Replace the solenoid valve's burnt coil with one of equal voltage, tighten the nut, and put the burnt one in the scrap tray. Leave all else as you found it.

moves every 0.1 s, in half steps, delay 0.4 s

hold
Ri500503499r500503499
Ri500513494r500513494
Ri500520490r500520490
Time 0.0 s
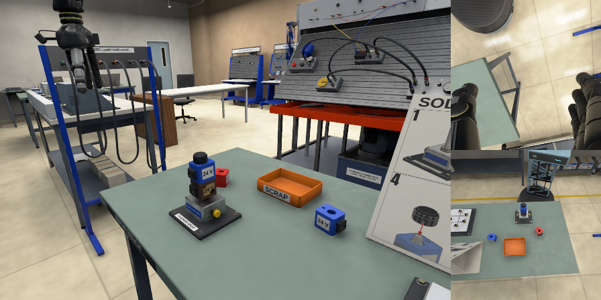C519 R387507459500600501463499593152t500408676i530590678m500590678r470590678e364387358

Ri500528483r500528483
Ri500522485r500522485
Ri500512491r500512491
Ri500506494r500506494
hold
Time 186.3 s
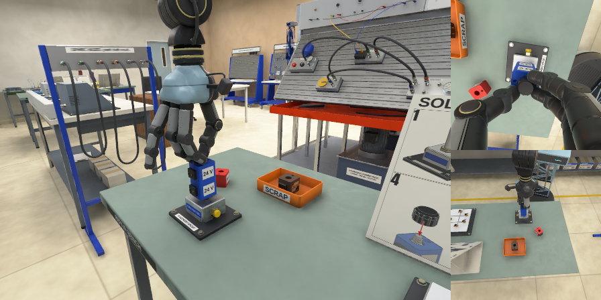C519 R483540379499600500431499427017t500478675i530511677m500518677r470594677e402398340

Rm500501500
R500500500t500497500i500504500m500504500
Rt500492500i500513500m500509500r500513493
Rt500486501i500523500m500513500r500517491
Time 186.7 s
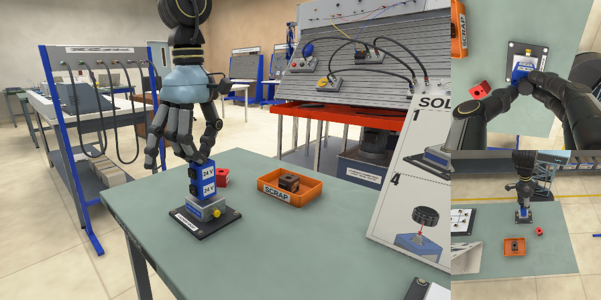C519 R484540379499600500431499427021t500476675i530512678m500520678r470595677e402398340

Rt500485500i500521500m500512500r500517490
Rt500492500i500512500m500506500r500514490
Rt500498500i500503500
R500500500500492500500t500502500r500508494e504500491
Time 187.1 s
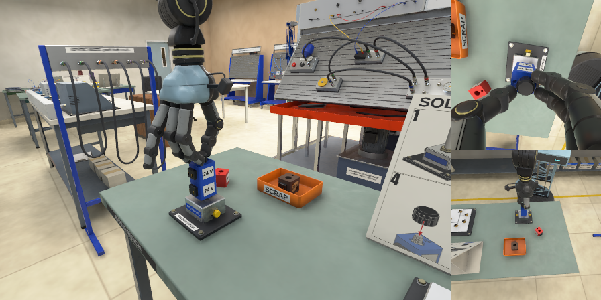C519 R484540379499600500431499427031t500471675i530519678m500526678r470601674e402398340

R499500498500476500500e506500485
R499500496500454500500
R499498496500430500500r500505496
R498498493500412500500r500505496
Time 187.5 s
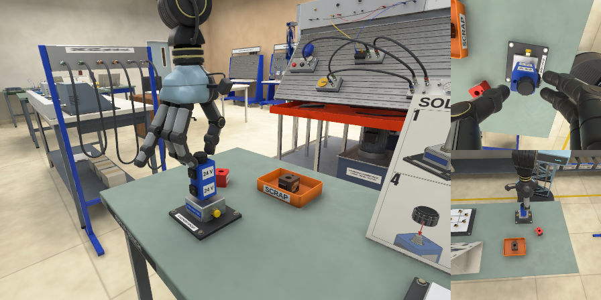C519 R484540379499600500432499427050t500461675i530535678m500534678r470614666e402398340

R498500491500406500500r500505496e513502460
R500500492500406500500r500504496
R502500492500408500500
R500500492500408500500
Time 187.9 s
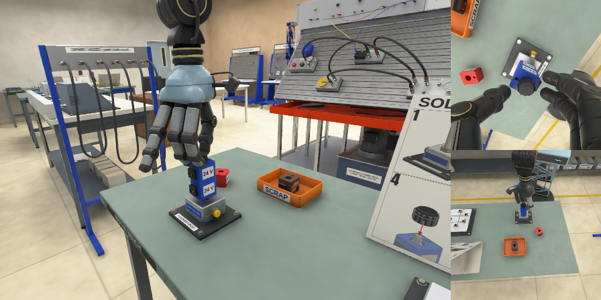C519 R483540378500600499465499406048t500463675i530534678m500534678r470620661e403398336

R502500492502408501500r500501499e517508459
R506500491501406502500e520512456
R508500494500406500500e521514460
R507500498500408500500e519514461
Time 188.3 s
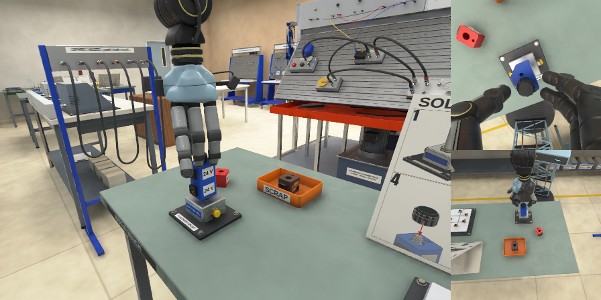C519 R483540377501600499533499406048t500463675i530534678m500534678r470624657e406399328

R504498499500408500500
R507500498500406500500
R509500498500406500500e523518461
R508500500500408500500e528522458
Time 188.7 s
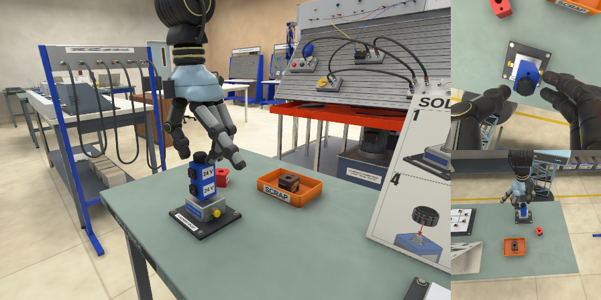C519 R484540375501600499586499448048t500463675i530534678m500534678r470625657e409401320

R508500502500408500500e527524460
R507500506500408500500e526526464
R505500505500408500500e526528463
R505502503499406502500
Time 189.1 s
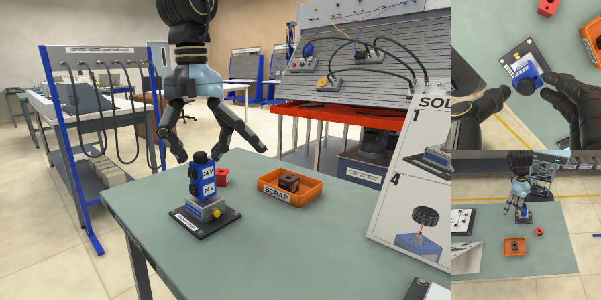C519 R485540375501600500599499514048t500463675i530534678m500534678r470625657e413404312

R505500505499406502500
R504500509500408500500
R502500509500408500500e524534463
R500500508500406500500e527538462
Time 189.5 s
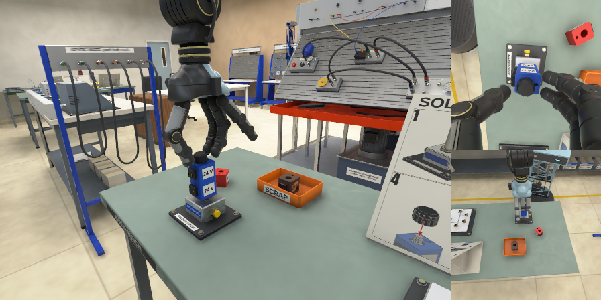C519 R487539376501600501568499573048t500463675i530534678m500534678r470625657e419409304

R500502506500406500500e526538464
R498500508500408500500
R496500507500408500500
R496500507500408500500e523538469
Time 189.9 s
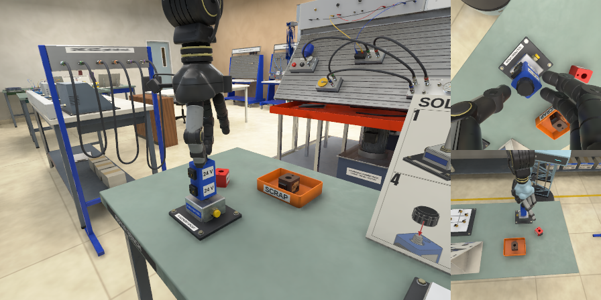C519 R487539377500600501506499600048t500463675i530534678m500534678r470625657e424416297

R495502505500408500500e525542467
R495502503500414500500
R495500503500432500500
R495500503500454500500t500502500i500498500m500498500
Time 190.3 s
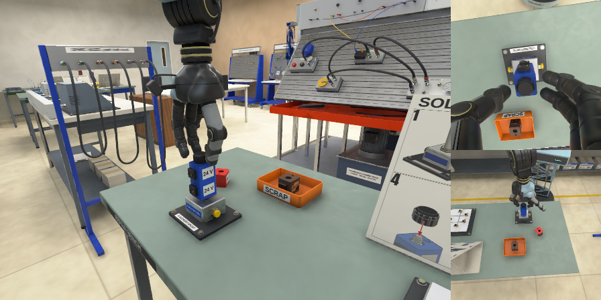C519 R487539378500600501441499581048t500463675i530534678m500534678r470625657e429423290

R498500501500478500500t500504500i500496500m500496500
Rt500504500m500496500
R500498500500500500500t500504500i500496500m500496500
Rt500504500i500496500m500496500
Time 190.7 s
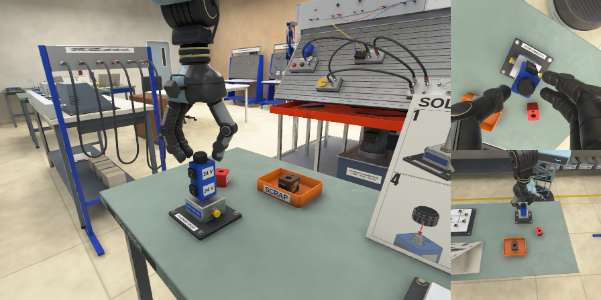C519 R486539379500600501407499537048t500463675i530534678m500534678r470625657e433430284

Rt500504500i500496500m500496500
Rt500504500i500496500m500496500
Rt500504500i500496500m500496500
Rt500504500i500496500m500496500
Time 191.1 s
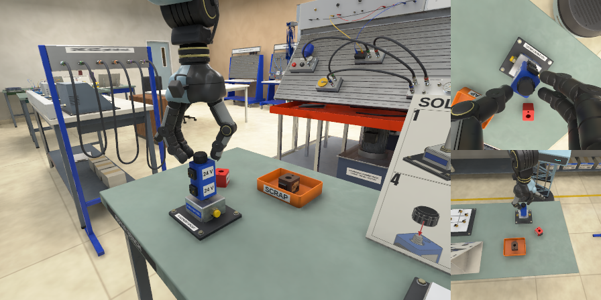C519 R486539379499600500405499531039t500467675i530530678m500530678r470625657e434431284

Rt500504500i500496500m500496500
Rt500504500i500496500m500496500
Rt500504500i500496500m500496500
Rt500501500i500496500m500501500
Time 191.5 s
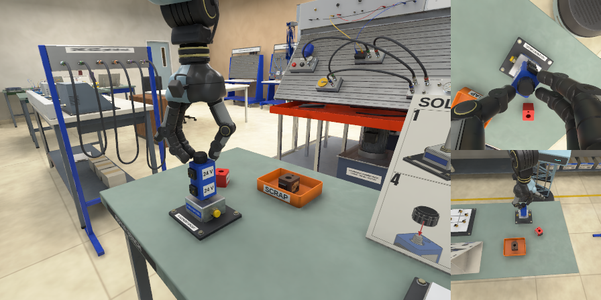C519 R486539379499600500405499531030t500472675i530525678m500525678r470625657e434431284

Rt500499500i500496500m500501500
Ri500496500
Ri500496500
Ri500496500
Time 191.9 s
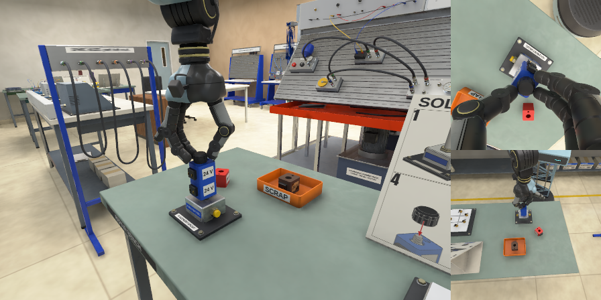C519 R486539379499600501405499531024t500475676i530521678m500522678r470625657e434431284

Ri500496500
Ri500496500
Ri500496500
Rt500502500i500499500m500498500
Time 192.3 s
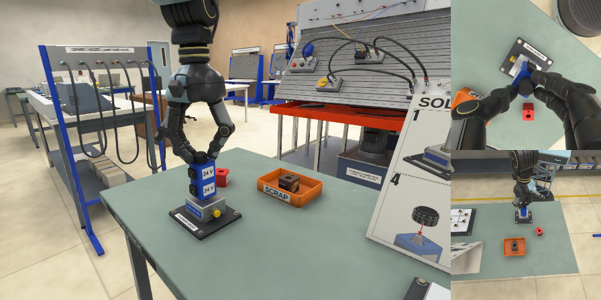C519 R486539379499600500405499531026t500474676i530516678m500523678r470625657e434431284

Rt500511497i500493497m500491498r500495505
Rt500515495i500490495m500488496r500493506
Rt500514495i500489495m500489496r500493506
Rt500516493i500487494m500487495r500490508
Rt500519492i500485494m500484494r500493505
Rr500495503
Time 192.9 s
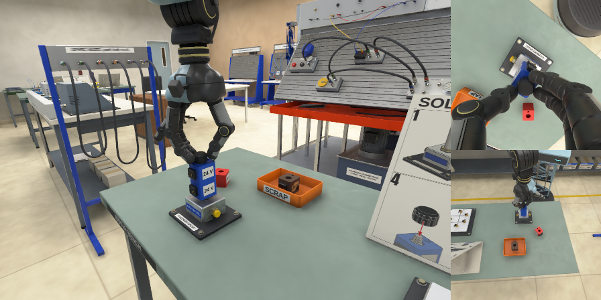C519 R486539379499600500405499531025t500474676i530513678m500523678r470625657e434431284

Rt500520492i500485494m500483494r500498502
hold
R500500500500506500500t500521491i500484493m500482493
R500500500500518500500r500499500e499498504
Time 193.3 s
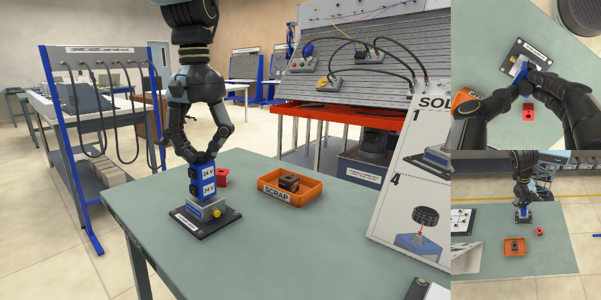C519 R486540379499600501405499531020t500477675i530511677m500521677r470611668e434431284

R502500501500536500500t500522491m500481493r500497502
R502500499500554500500i500484493r500495503
R503500497500566500500t500526488i500481491m500479491r500495503e487474519
R503500495500570500500t500529486i500479490m500477490r500498501
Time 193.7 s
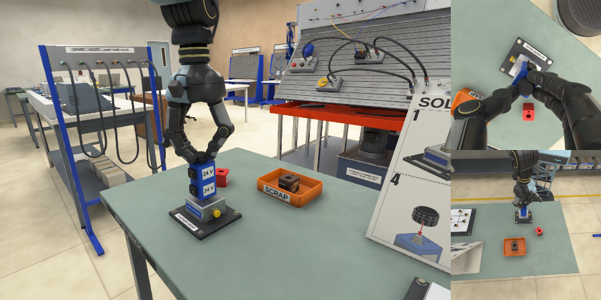C519 R486540379499600501406499533020t500477675i530511677m500521677r470608670e434431284

R503500495500572500500r500499501
R503500495500572500500m500476490r500499500e484472523
R502500494500572500500r500499500
R500500494500572500500r500501499
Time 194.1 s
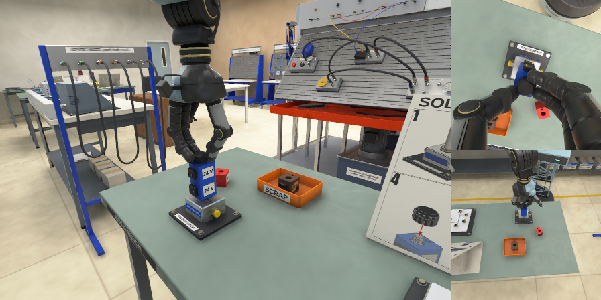C519 R487540379500600501423499564020t500477675i530510677m500520677r470603673e432427287

R500500494500572500500r500498501e481474524
R500500494500572500500
R498500493500572500500
R497500495500570500500e481474526
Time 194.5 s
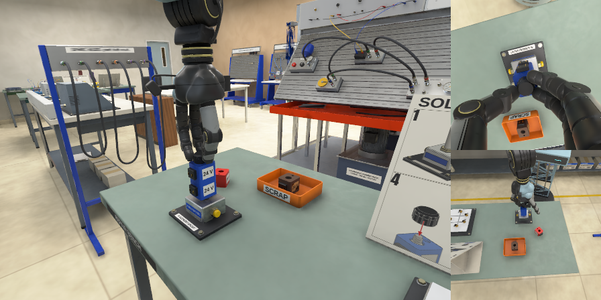C519 R487540378500600501465499594019t500478675i530510677m500520677r470601674e428421292

R495500495500570500500
R495500495500572500500
R495500497498566499500e483480525
R497500497500552500500
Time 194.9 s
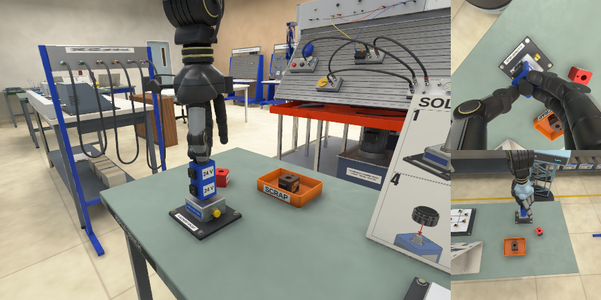C519 R487540377500600501517499598019t500478675i530510677m500520677r470600674e424416297

R496500499500534500500
R498500499500516500500
hold
hold
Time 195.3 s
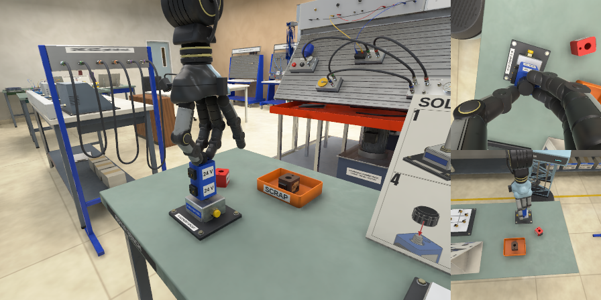C519 R487540376501600501563499578019t500478674i530510677m500520677r470600675e420411302

R498500499500516500500
R496500499500532500500
R496500499498538499500
R496500499498540499500
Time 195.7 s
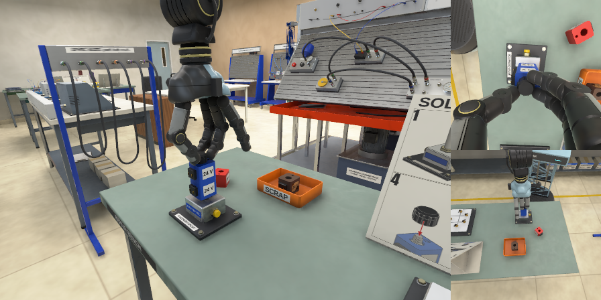C519 R487540375501600501575499566019t500478674i530510677m500520677r470600675e419409304

R496500499500540500500
R496500499500536500500
R498500501500522500500
hold
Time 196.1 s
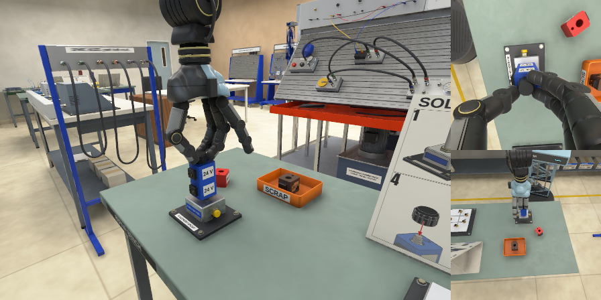C519 R486540375501600501584499555019t500478674i530510677m500520677r470600675e417408306

R499500502500502500500
hold
hold
R498500499500514500500e502500501
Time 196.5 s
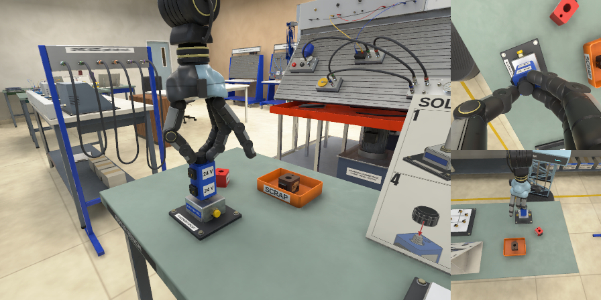C519 R486540375501600500596499530019t500478674i530510677m500520677r470600675e415406310

R498500499500530500500
R496500499500540500500
R496500501500540500500
R498500499500540500500
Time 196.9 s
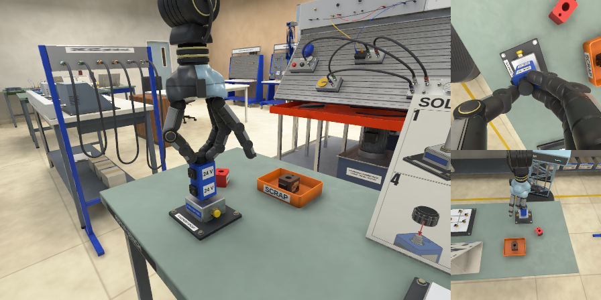C519 R486540375501600500596499528019t500478674i530510677m500520677r470600675e415406310

R498500501500536500500
R499500502500522500500
R500500500
hold
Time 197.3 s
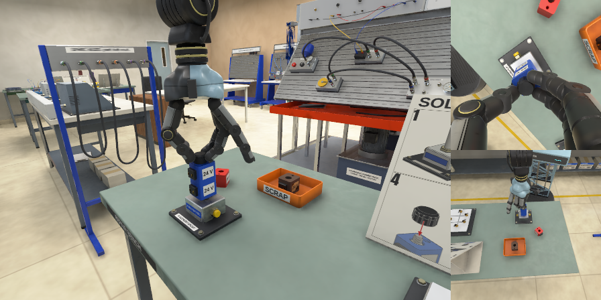C519 R485540375501600500600499503019t500478674i530510677m500520677r470600675e414404312

R502500501500500500500
R499500502499502502500
R499500502499516502500
R498500501500530500500
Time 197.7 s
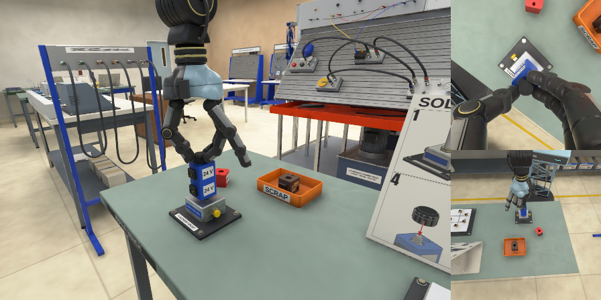C519 R485540375501600500599499486019t500478674i530510677m500520677r470600675e412403315

R497500503500538500500e493496513
R497500503500540500500
R497500503500540500500
R497500503500538500500
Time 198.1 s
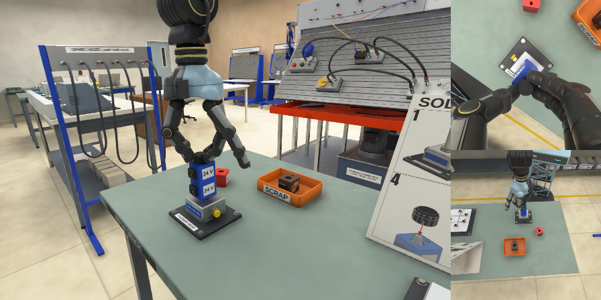C519 R485540375500600500598500482019t500478674i530510677m500520677r470600675e412403315

R497500503500524500500
R499500502
hold
hold
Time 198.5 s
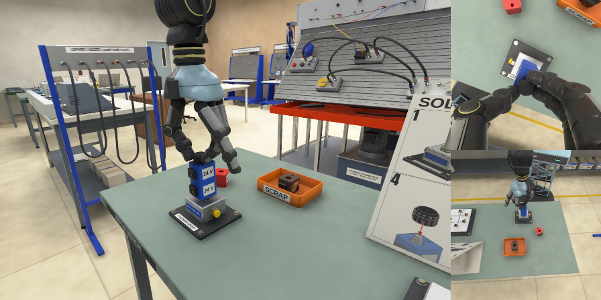C519 R484540375501600500588499452019t500478674i530510677m500520677r470600675e410402318

R499500502500516500500
R497500503500532500500
R497500503500540500500e497496512
R497500503500540500500
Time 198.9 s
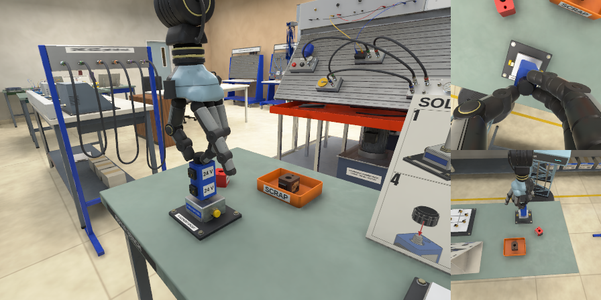C519 R484540375501600500584499446019t500478674i530510677m500520677r470600675e410401320

R499500502500540500500
R499500502500538500500t500528487i500480491m500475489r500499500
R499500502499524502500
R500500500
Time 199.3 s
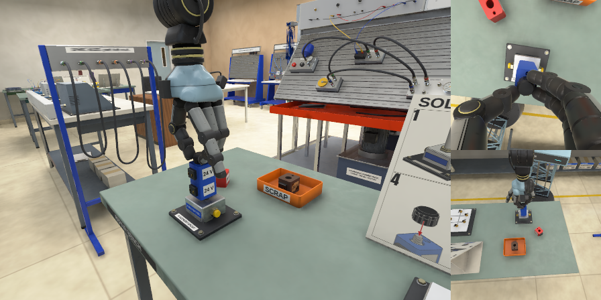C519 R484540376501600499570499429019t500478674i530510677m500520677r470600675e409400322

Rr500497501
hold
hold
hold
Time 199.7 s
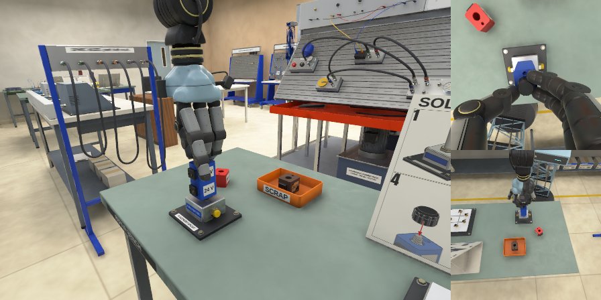C519 R483540376500600499553499415019t500478674i530510677m500520677r470598675e407399325

R500500500500516500500
R499500502500532500500
R499500502500540500500
R499500502500540500500
R499500502500540500500
R501500502500538500500e496500509
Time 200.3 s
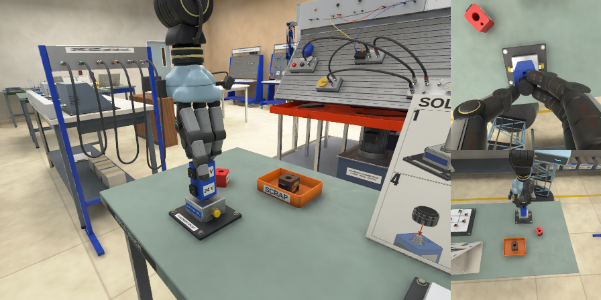C519 R483540376500600499550499413019t500478675i530510677m500520677r470596676e407399325

R501500502500524500500
hold
hold
R500500500500516500500
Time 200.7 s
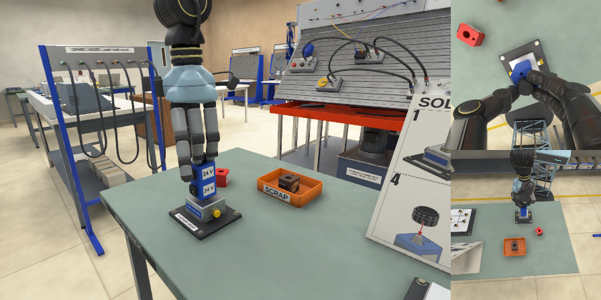C519 R483540377500600499523499403019t500478675i530510677m500520677r470596676e406398329

R499500502500532500500
R501500504500538500500
R501500504500538500500
R499500502500540500500
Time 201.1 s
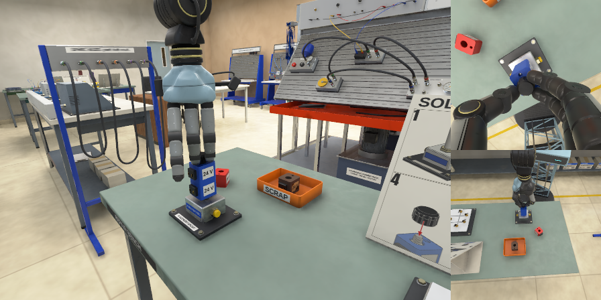C519 R483540377500600499512499401019t500478674i530510677m500520677r470596676e405399329

R499500502500538500500
R499500502500524500500
R500500500
hold
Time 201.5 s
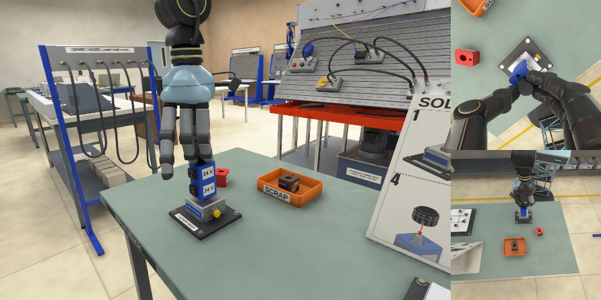C519 R483540377500600499487499401019t500478674i530510677m500520677r470596676e404398333

hold
R500500500502510501500
R499500502502520501500
R499498502500524500500
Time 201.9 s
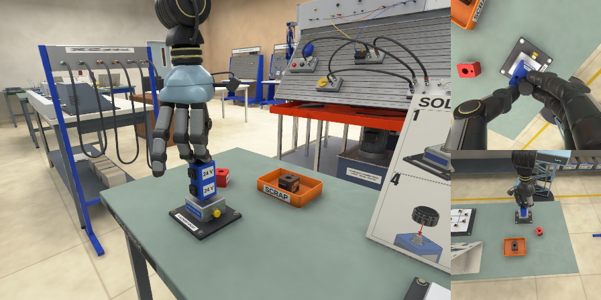C519 R483540378500600499469499405019t500478674i530510677m500520677r470596676e403398335

R499498502500524500500e501500502
R501498502500524500500
R501498502500522500500
R501498502500514500500
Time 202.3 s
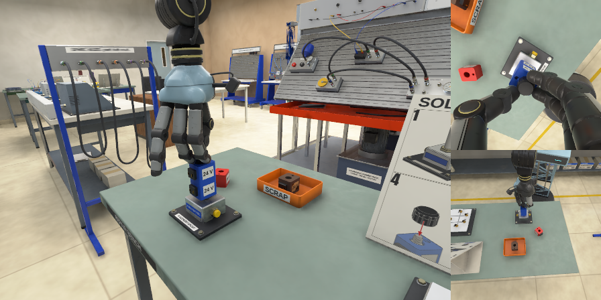C519 R483540378500600500461500408019t500478674i530510677m500520677r470596676e403398335

hold
hold
R500498500502510501500
R502498501502520501500
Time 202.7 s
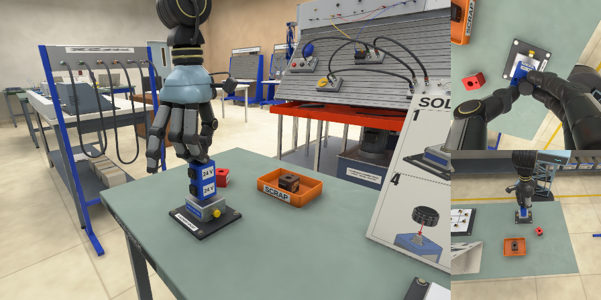C519 R483540378500600499447499415019t500478674i530510677m500520677r470596676e403398337

R501498502500524500500
R501500502500524500500
R502500501500526500500
R502500501500524500500
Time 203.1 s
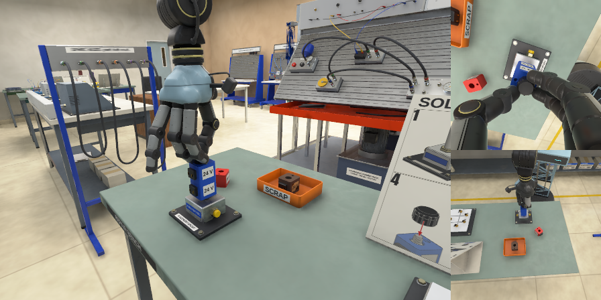C519 R483540378499600500443499418019t500478674i530510677m500520677r470596676e403398337

R502500501500516500500
hold
hold
Rt500521491i500485493m500481492r500499500
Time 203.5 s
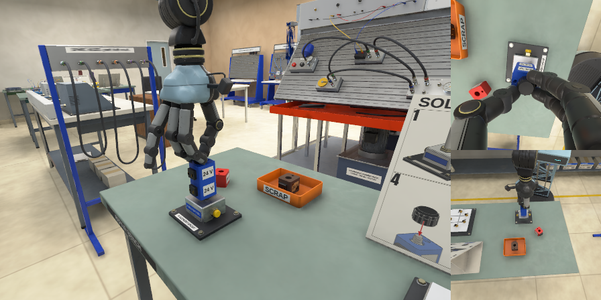C519 R484540379499600499429499429018t500479674i530510677m500519677r470596676e403398339

Rt500507498i500495498m500493498
Rt500499500i500501500m500501500r500501500
Rr500501500
Rt500499500i500501500
Ri500501500m500500499
Rt500498500i500503500m500502500
